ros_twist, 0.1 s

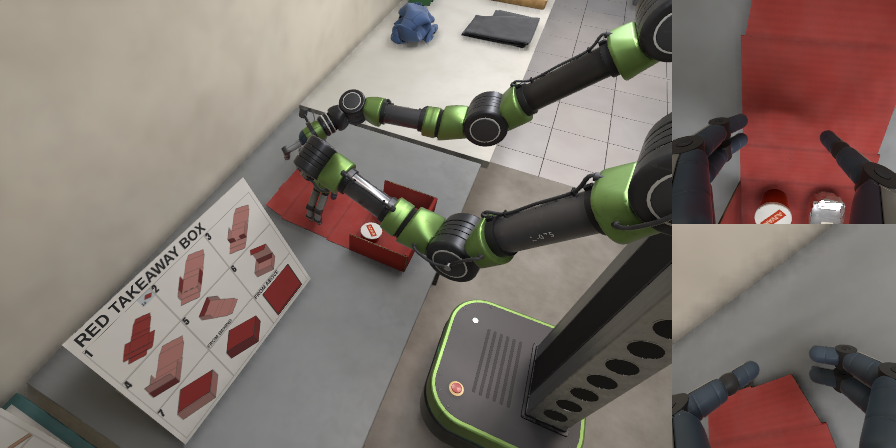R 824 -82 44, 57 14 -81, -29 -89 -36, 47, tips 0 -33 130, 12 32 130, -12 32 130. L 649 61 49, 10 2 -100, -5 -100 -2, 79, tips 0 49 146, 12 -47 147, -12 -47 146. Base. Camera 305 713 847, 28 -58 -76, -90 -43 0

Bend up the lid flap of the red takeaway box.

right_twist: {linear: {x: 0.000, y: 0.000, z: 0.000}, angular: {x: 0.00, y: 0.00, z: 0.00}}
right_gripper: {position: 0.047}
right_thumb: {thumb_x: 0.000, thumb_y: 0.000, thumb_z: 0.000}
right_index: {index_x: 0.000, index_y: 0.000, index_z: 0.000}
right_middle: {middle_x: 0.000, middle_y: 0.000, middle_z: 0.000}
left_twist: {linear: {x: -0.004, y: -0.003, z: 0.005}, angular: {x: 0.00, y: 0.00, z: 0.00}}
left_gripper: {position: 0.080}
left_thumb: {thumb_x: 0.000, thumb_y: 0.000, thumb_z: 0.000}
left_index: {index_x: 0.000, index_y: 0.000, index_z: 0.000}
left_middle: {middle_x: 0.000, middle_y: 0.000, middle_z: 0.000}
cmd_vel: {linear: {x: 0.000, y: 0.000}, angular: {z: 0.00}}
